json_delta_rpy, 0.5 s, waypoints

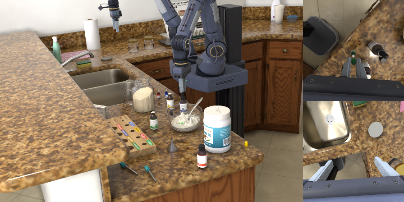R 357 -549 239, 0 0 -100, -17 -99 0, 110. L 352 374 88, 0 1 -100, 78 63 1, 12. Base. Camera 1150 1941 732, -35 -86 -37, -91 40 -7

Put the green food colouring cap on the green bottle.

{"right": {"position": {"x": 0.0, "y": 0.1, "z": 0.1}}, "left": {"position": {"x": -0.6, "y": -2.7, "z": -3.6}, "rotation": {"roll": 0.4, "pitch": -0.5, "yaw": 0.0}, "grip": 0.00}, "base": {"forward": 0.0, "left": -0.2, "turn_left": 0.0}}
